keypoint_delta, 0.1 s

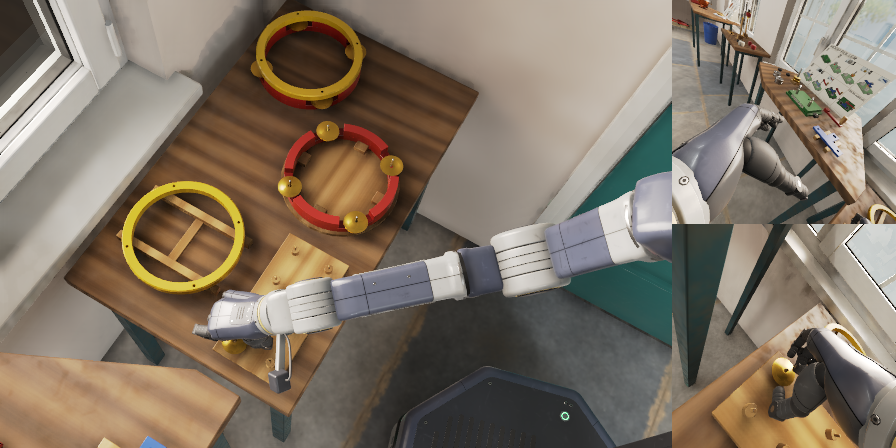R -87 1110 295, -2 100 0, -99 -2 15, 31, tips 16 15 107, 16 78 108, 6 44 74, -10 40 66, -21 39 60. L 31 808 -39, -65 50 57, 68 5 74, 96, tips 15 12 123, 21 -106 124, 4 -106 125, -13 -107 122, -28 -104 102. Base. Camera 1122, 6 91 42, 100 -7 0

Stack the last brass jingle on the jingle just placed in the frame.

R500500500493500501507500499t501505499i500496500m500500500r500500500l500500500 L500500500 B500500500
